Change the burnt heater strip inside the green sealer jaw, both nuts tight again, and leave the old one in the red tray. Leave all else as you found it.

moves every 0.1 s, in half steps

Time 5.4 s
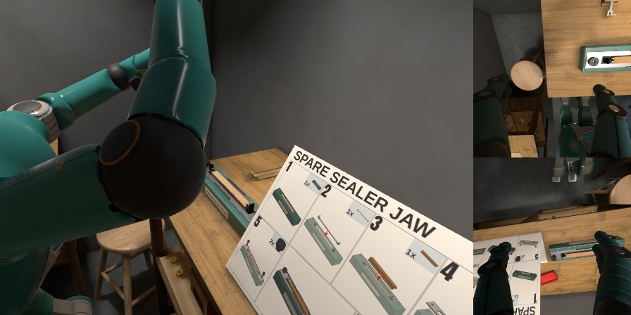C525 R476557374500600500460500591126t500425646i512574647m488574647e482534309 L462577485500600500541500409126t500575645i512426647m488426647e398552507

hold
R500496500 L500496500
R500486500e497486499 L500484500e499486498
R497470499e495470498 L497470499e496470497
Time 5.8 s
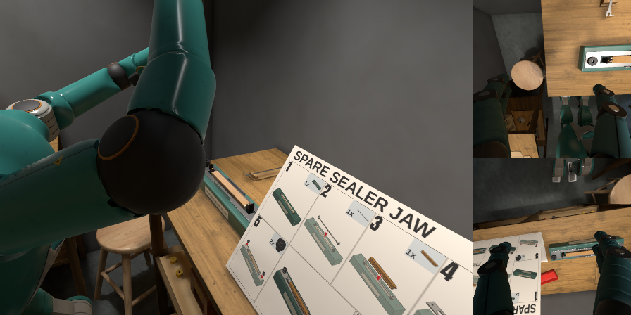C525 R476554374500600500460500591126t500425646i512574647m488574647e482533309 L462574485500600500541500409126t500575645i512426647m488426647e398550507

R497458499501500497500e492458497 L497456499501500497500e494458496
R497450499e491454500 L500448500e496454493
R497446499e493454504 L500446500e500454491
R500448500e492454502 L499450498e498454492
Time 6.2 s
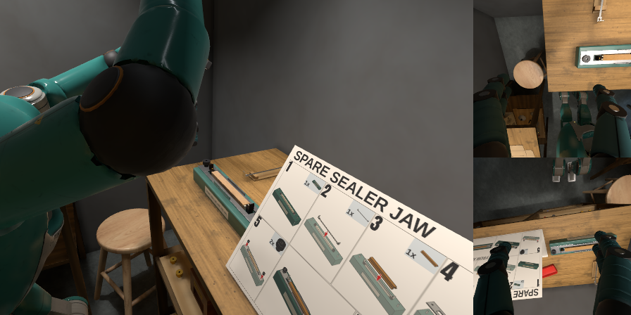C525 R476543374501600501459500591126t500425646i512574647m488574647e480523309 L461563485501600500541500409126t500575645i512426647m488426647e398541505

R500454500e490454498 L499452498e496454493
R497458499e490456498 L498454501502500499500e496456493
R497458499501500497500e490460498 L500458500e494458492
R499460498e490462498 L499460498e494460492
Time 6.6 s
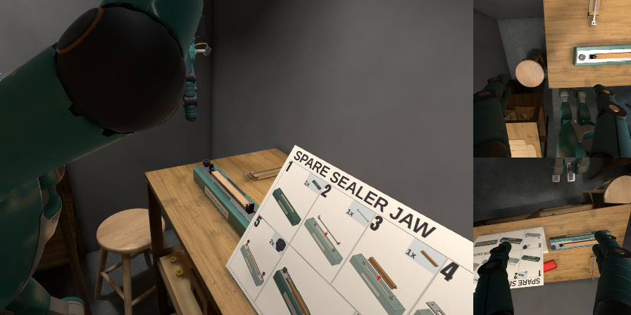C525 R475535374502600501460500591126t500425646i512574647m488574647e478513309 L461554485502600501541500409126t500575645i512426647m488426647e397531503

R499464498e490464498 L499462498e494462492
R497464499e490464498 L500462500499500498500e493462490
R498460501e488460497 L498460501e490456489
R498458501e483456497 L498458501e489450486
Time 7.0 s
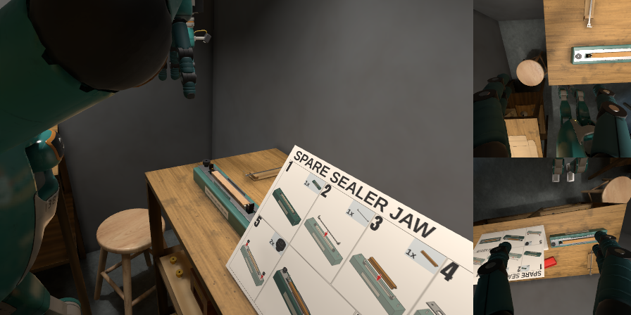C525 R475525374502600501460500591126t500425646i512574647m488574647e475505308 L461544485502600501540500409126t500575645i512426647m488426647e395521501

R500464500e483462497 L499466498e491456482
R502464499e479462499 L500464500e491454478
R503466501e475462499 L503468501e489452472
R505480502499500503500e470464497 L503484501501500502500e490458467
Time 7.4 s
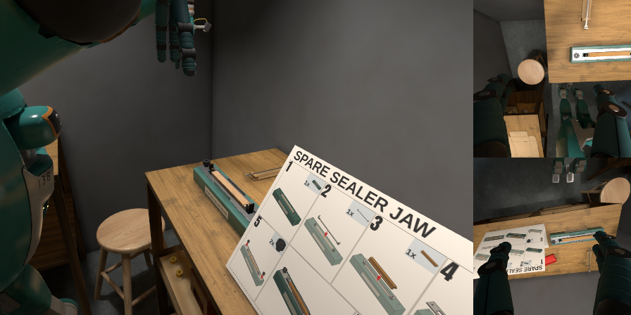C525 R475517374502600501460500591126t500425646i512574647m488574647e470496308 L461536485502600501540500409126t500575645i512426647m488426647e393511496

R508496503e479480499 L505500502499500503500e498478474
R509508505499500503500 L506512504499500503500
hold
R501496502500500500500 L503496501500500500500
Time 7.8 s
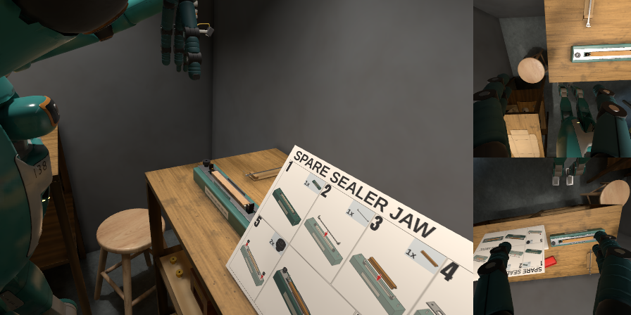C525 R477519375499600500460500591126t500425646i512574647m488574647e468494309 L462539485500600500540500409126t500575645i512426647m488426647e393510493

hold
hold
R499498498
hold
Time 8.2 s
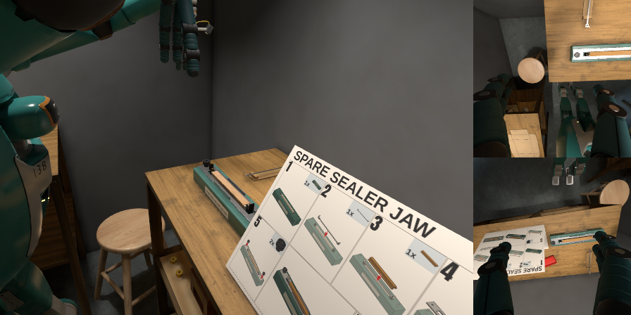C525 R477518374500600500460500591126t500425646i512574647m488574647e468494309 L462538485500600500541500409126t500575645i512426647m488426647e393509493

hold
hold
hold
hold
